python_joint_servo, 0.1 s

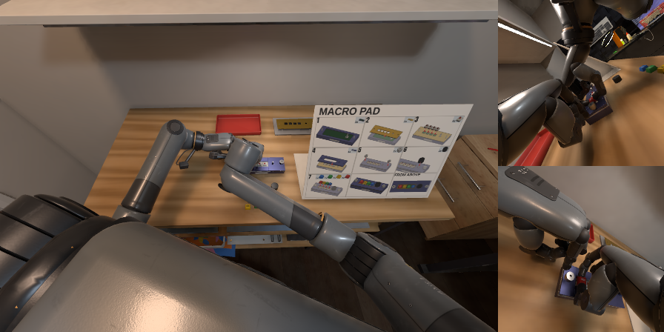R joints 38 0 -68 86 -1 -86 75, 480 172 24, 0 -1 -100, 100 9 0, 1, tips 17 32 107, 25 57 108, 6 44 65, -13 42 58. L joints -7 23 10 110 86 -73 -65, 487 224 33, 25 -46 -85, -40 75 -53, 0, tips 23 -44 81, 24 -49 125, 6 -44 75, -13 -41 67. Torso joints 632. Head 22 56. Camera 116 27 594, 52 21 -83, 37 -93 0
right.servo_j([0.665, 0.003, -1.195, 1.504, -0.014, -1.509, 1.305])
right.gripper.move(0.001)
right.move_thumb(0.017, 0.032, 0.107)
right.move_index(0.025, 0.057, 0.108)
right.move_middle(0.006, 0.044, 0.065)
right.move_ring(-0.013, 0.042, 0.058)
left.servo_j([-0.116, 0.402, 0.167, 1.919, 1.504, -1.274, -1.137])
left.gripper.move(0.000)
left.move_thumb(0.023, -0.044, 0.081)
left.move_index(0.024, -0.049, 0.125)
left.move_middle(0.006, -0.044, 0.075)
left.move_ring(-0.013, -0.041, 0.067)
torso.move(0.632)
head.move(0.382, 0.978)

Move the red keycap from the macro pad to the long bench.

right.servo_j([0.668, 0.002, -1.191, 1.513, -0.013, -1.516, 1.302])
right.gripper.move(0.000)
right.move_thumb(0.018, 0.036, 0.106)
right.move_index(0.025, 0.053, 0.106)
right.move_middle(0.006, 0.045, 0.064)
right.move_ring(-0.013, 0.043, 0.056)
left.servo_j([-0.116, 0.399, 0.163, 1.920, 1.503, -1.269, -1.136])
left.move_index(0.024, -0.059, 0.127)
